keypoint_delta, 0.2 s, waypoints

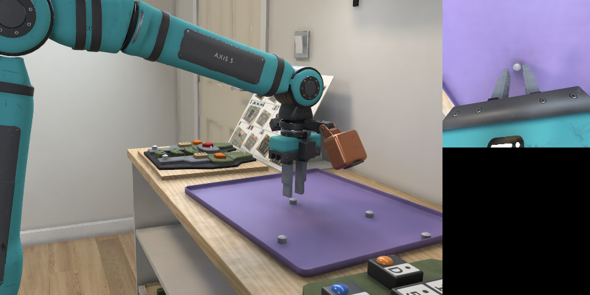R 158 296 956, 0 100 0, 80 0 60, 26. Base. Camera 333, 0 21 98, 100 0 0

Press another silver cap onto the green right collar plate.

R500516499500501501500501501 B500501500
